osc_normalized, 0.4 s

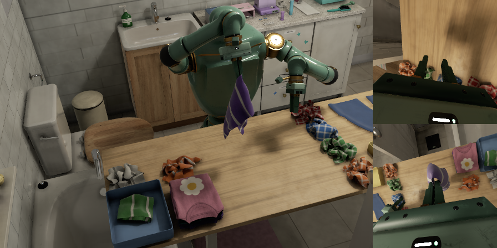R 549 -116 467, 47 1 -88, 0 -100 -1, 3. L 481 176 189, 47 -21 -86, -86 12 -50, 34. Base. Camera 1736 -583 1243, -77 16 -62, 26 96 -7

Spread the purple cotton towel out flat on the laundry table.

[0.000, 0.000, 0.000, 0.000, 0.000, 0.000, 0.94, 0.000, 0.000, 0.000, 0.000, 0.000, 0.000, 0.38, 0.000, 0.000, 0.000]
